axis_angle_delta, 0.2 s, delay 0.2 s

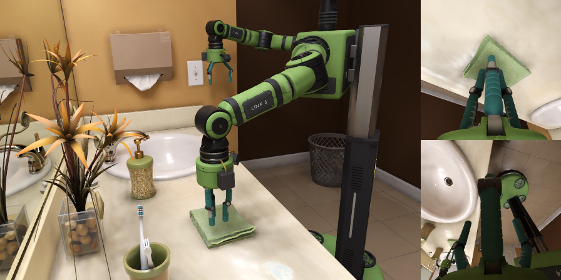R 496 42 1054, 0 0 -100, 0 -100 0, 102. L 130 738 861, 0 -1 -100, 90 43 0, 27. Camera -198 1319 1272, 48 -82 -32, -87 -49 -4

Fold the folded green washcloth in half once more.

right position: 0.0 0.0 0.0; rotation: -0.68 0.73 -0.03 0.1
left position: -0.1 1.3 -3.5; rotation: 0.11 0.05 0.99 5.3; gripper: 2.3
